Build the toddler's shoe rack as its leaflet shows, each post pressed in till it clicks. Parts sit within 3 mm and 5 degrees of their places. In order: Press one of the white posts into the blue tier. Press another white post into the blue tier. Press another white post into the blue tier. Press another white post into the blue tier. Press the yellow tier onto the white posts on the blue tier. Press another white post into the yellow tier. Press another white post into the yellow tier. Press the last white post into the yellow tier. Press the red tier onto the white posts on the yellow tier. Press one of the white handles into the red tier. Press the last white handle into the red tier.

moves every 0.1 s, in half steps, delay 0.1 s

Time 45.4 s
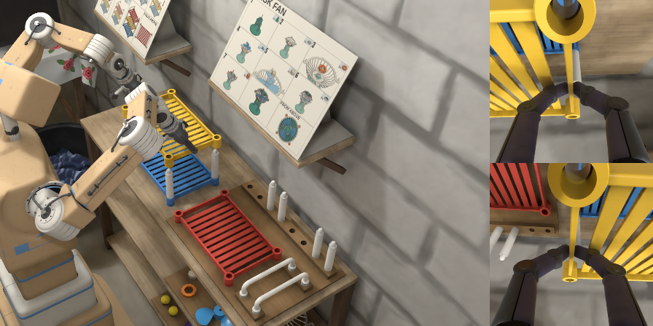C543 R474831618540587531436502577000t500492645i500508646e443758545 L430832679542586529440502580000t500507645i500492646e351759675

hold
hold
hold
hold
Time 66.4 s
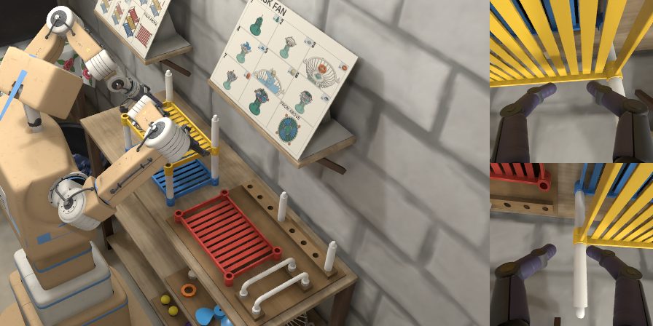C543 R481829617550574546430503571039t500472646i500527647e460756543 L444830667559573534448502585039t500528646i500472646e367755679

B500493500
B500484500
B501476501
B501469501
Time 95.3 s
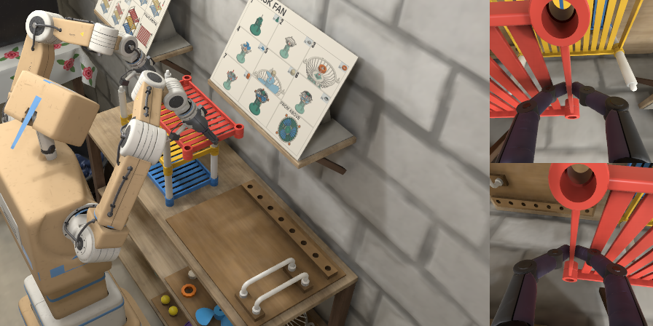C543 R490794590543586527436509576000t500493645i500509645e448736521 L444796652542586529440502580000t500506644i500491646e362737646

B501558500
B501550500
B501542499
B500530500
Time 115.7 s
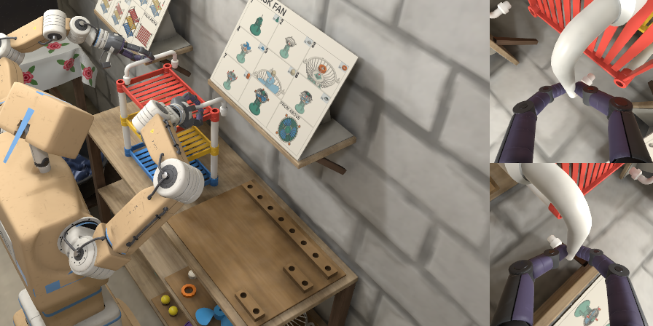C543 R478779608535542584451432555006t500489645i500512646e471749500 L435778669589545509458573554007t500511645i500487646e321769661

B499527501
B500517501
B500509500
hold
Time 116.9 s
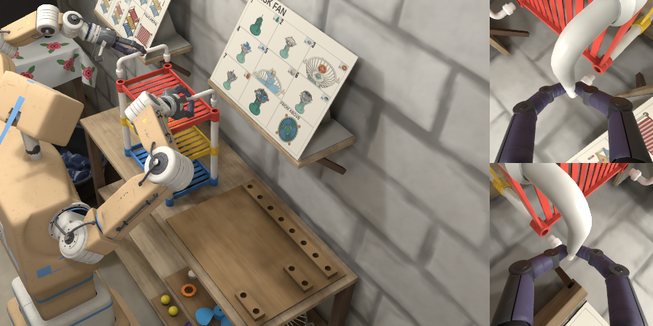C543 R472783620534541585450432553006t500489645i500512646e466752511 L428781680590543507461574554007t500511645i500487646e312772673

L498502496
hold
hold
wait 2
R498496498
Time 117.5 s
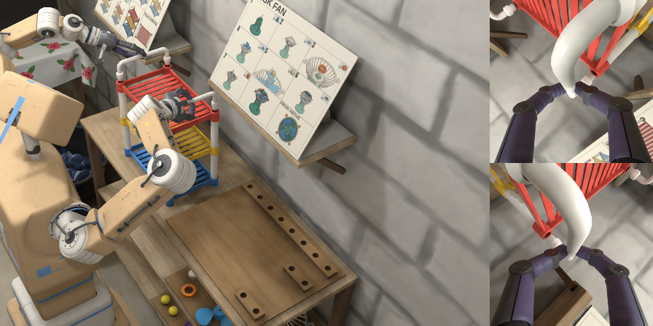C543 R473785620534541585449432553006t500489645i500512646e467753511 L428783680590542507461574554007t500511645i500487646e312774673

L498496498
hold
hold
hold
R500500496 L501498494
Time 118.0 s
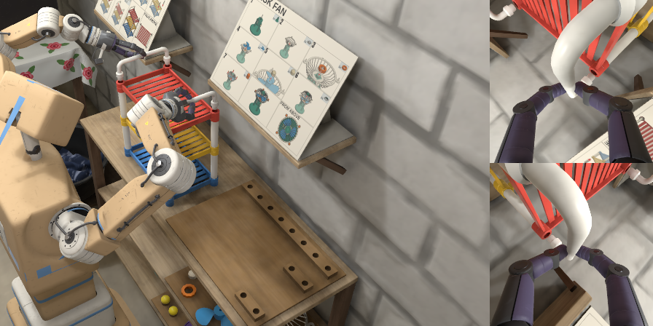C543 R473785620534541585449432553006t500489645i500512646e466753511 L428783680590542507461574554007t500511645i500487646e312774673

R500504496 L501502494
R500506496 L499504494
R500506496 L500504496
R498506496 L500504496
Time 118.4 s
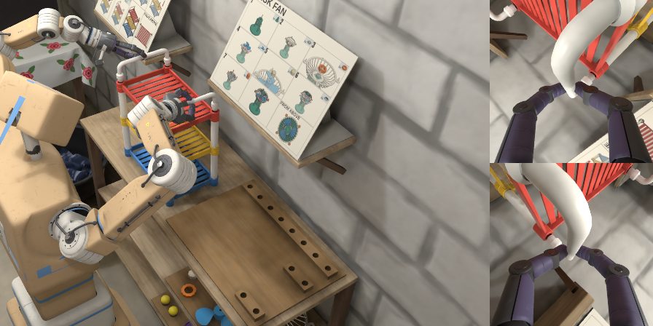C543 R473786620534541585449432553006t500489645i500512646e467753511 L428784680590542507461574554007t500511645i500487646e311774673

R498506496 L498504496
R498506496 L498506496
R500506496 L498506496
R500504496
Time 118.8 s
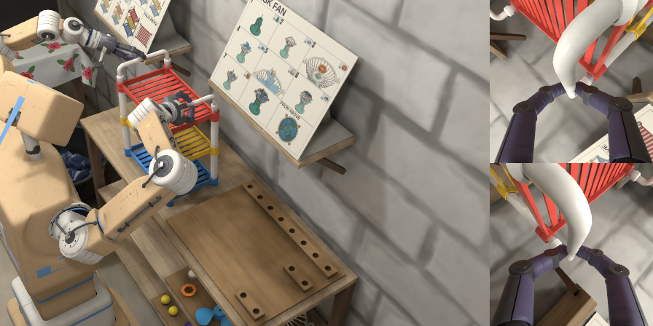C543 R472788620534541585449432553006t500489645i500512646e467754511 L428786680590542507461574554007t500511645i500487646e311775673

L500498496
hold
hold
R498502496 L500502498
R498508496 L502506500
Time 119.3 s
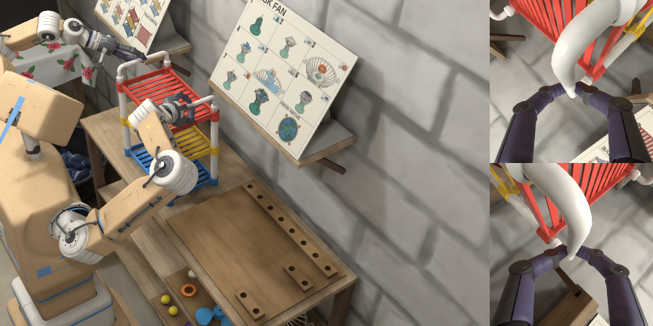C543 R473789620534541585449432553006t500489645i500512646e468755512 L428787680590542507461574554007t500511645i500487646e311776673

R500508496 L502508500
R500506496 L502506498
L500502498t500472483
hold
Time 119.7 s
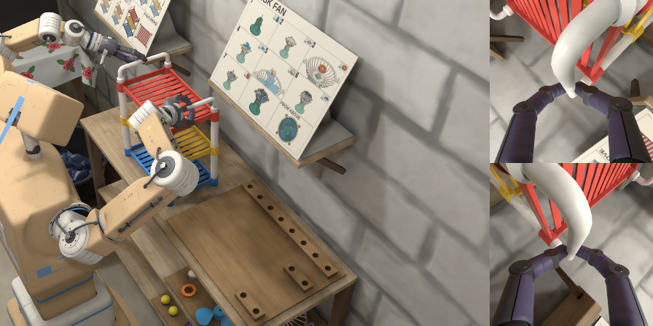C543 R472790620534541585449432553006t500489645i500512646e468755512 L428789680590542507461574554007t500511645i500487646e311777674

hold
Rt500522488i500466479 Lt500478489i500536478
Rt500508497i500487495 Lt500492497i500514495
Rt500499500i500501500 Lt500501500i500499500
Rt500497500i500503500 Lt500503500i500497500
Rt500495500i500504500 Lt500505500i500496500
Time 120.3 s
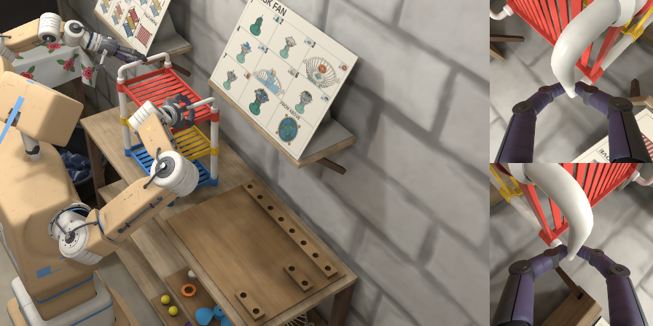C543 R472790620534541585449432553009t500488645i500514647e468756512 L428789680590542507461574554009t500511645i500486647e311777674

Rt500489500i500509499 Lt500512500i500492499
Rt500491501i500508500 Lt500509501
Ri500505500 Li500495500
hold
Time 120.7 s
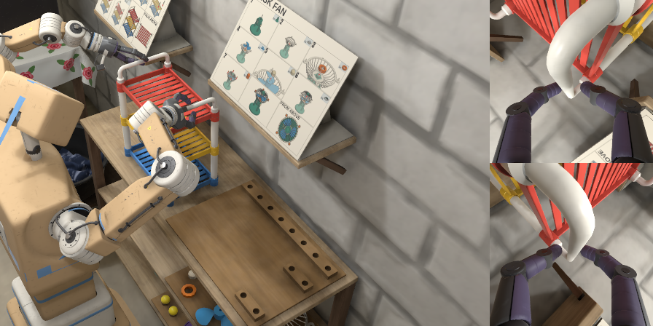C543 R472791620534541585449432553026t500478645i500521646e468756512 L428789680590542507461574554027t500522646i500478646e311777674

R500496496 L498494496t500501500
R497494492 L494490497
R491484479 L479484494i500501500
R487476461 L463476492
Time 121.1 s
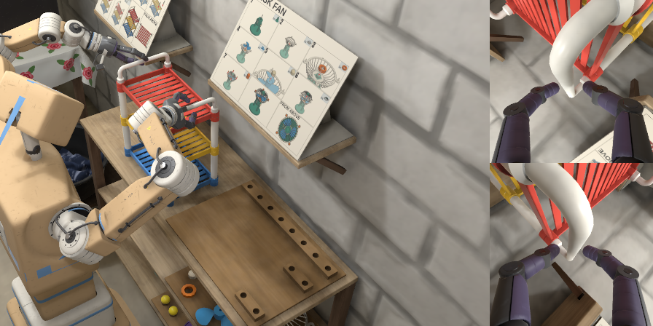C543 R472790619534541585449432553029t500477646i500523646e468755511 L428788680590542507461574554031t500523646i500476647e310777673

R486472447 L449470496
R489468441e496482452 L444468505
R504466433e499486440 L442462521
R514464432 L444460535
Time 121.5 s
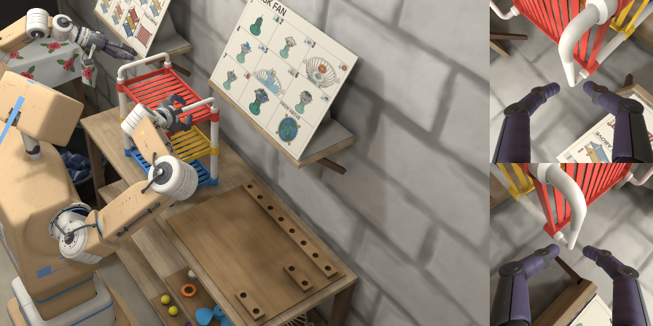C543 R470784608534540585449432552029t500477646i500523646e468751499 L416782681591542507461575554030t500524646i500477646e304780672

R517468442 L456464534
R513476458 L469474524
R508486479 L483486512
hold
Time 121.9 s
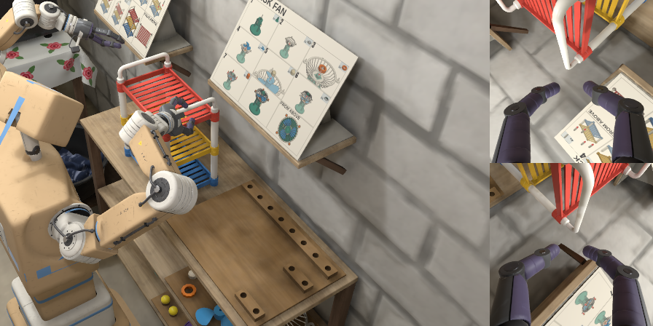C543 R473779598534540585449432552029t500477646i500523646e469751491 L408776687591542507461575554030t500524646i500477646e302780671

hold
hold
L500496496
hold
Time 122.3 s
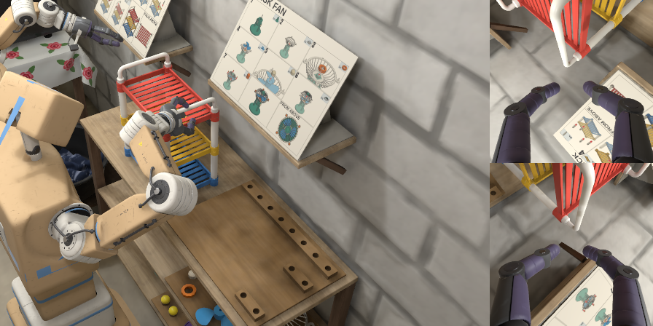C543 R473778597534541585449432553029t500477646i500523646e469751490 L407776688590542507461575554030t500524646i500477646e302779671

hold
hold
hold
hold
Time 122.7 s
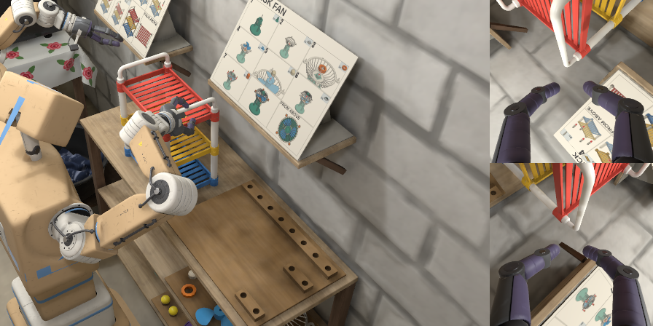C543 R473778597534541585449432553029t500477646i500523646e468751491 L407776688590542507461574554030t500524646i500477646e302779671

hold
hold
hold
hold
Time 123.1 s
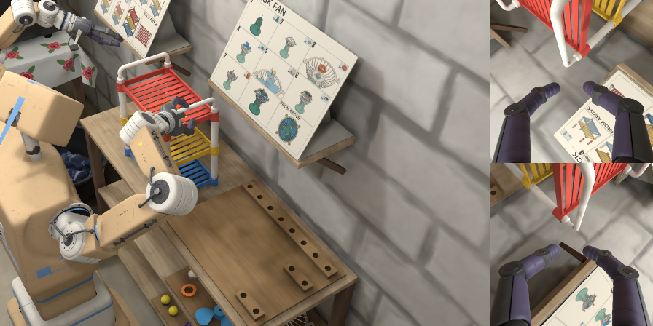C543 R473778597534541585449432553029t500477646i500523646e468751491 L407776688590542507461574554030t500524646i500477646e302779671

done
